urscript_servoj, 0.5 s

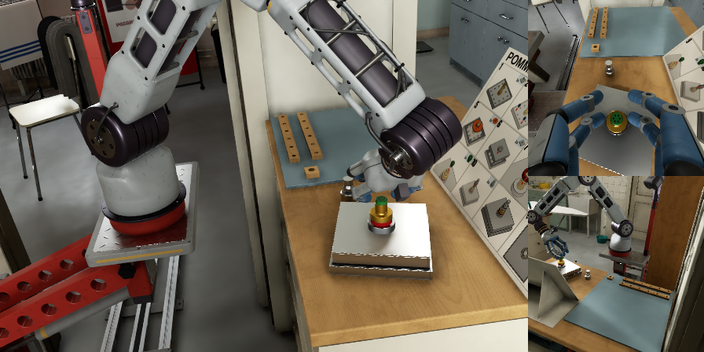R joints 39 37 98 34 81 -56, 732 -185 127, -1 72 -69, 100 1 0, 34, tips 18 -25 146, 18 25 146, -18 25 146, -18 -25 146. Torso joints 403. Base. Camera 519 -952 600, 2 87 -48, 99 -8 -11
servoj([0.6825, 0.6386, 1.7167, 0.5943, 1.4061, -0.9821])
rq_move(187)
set_thumb([0.018, -0.025, 0.146])
set_index([0.018, 0.025, 0.146])
set_middle([-0.018, 0.025, 0.146])
set_ring([-0.018, -0.025, 0.146])
set_torso([0.403])
set_base([0.000, 0.000, 0.0000])

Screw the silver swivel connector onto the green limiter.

servoj([0.5562, 0.5630, 1.7977, 0.5076, 1.3347, -1.0092])
rq_move(186)
set_thumb([0.019, -0.025, 0.147])
set_index([0.018, 0.026, 0.146])
set_ring([-0.018, -0.026, 0.146])
set_base([0.000, 0.000, -0.0001])
